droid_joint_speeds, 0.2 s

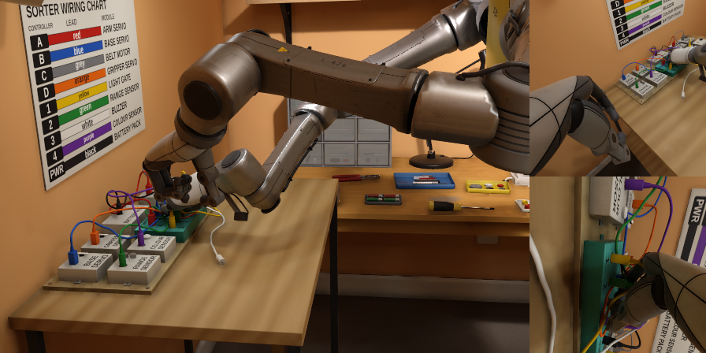R joints 68 5 -98 51 13 -74 51, 787 -12 52, 36 -75 -55, 91 42 3, 0, tips 18 39 122, 19 60 123, 7 49 68, -11 47 61. L joints 23 78 -12 96 102 -65 0, 599 487 244, -11 -32 -94, -94 34 0, 10, tips 17 -32 122, 18 -70 124, 7 -46 80, -11 -43 72. Torso joints 762. Base. Camera 335 1351 545, 18 -94 -28, -98 -17 -4

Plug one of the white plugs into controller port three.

[0.00, 0.01, 0.00, 0.03, -0.01, -0.02, 0.00, 0.97, -0.015, -0.146, 0.050, -0.025, 0.144, 0.060, 0.000, -0.002, 0.038, 0.000, -0.008, 0.028, -0.01, 0.01, 0.01, 0.01, 0.01, 0.01, 0.00, 0.90, 0.000, 0.000, 0.000, 0.000, 0.000, 0.000, 0.000, 0.000, 0.000, 0.000, 0.000, 0.000, 0.000, 0.000, 0.000, 0.00]
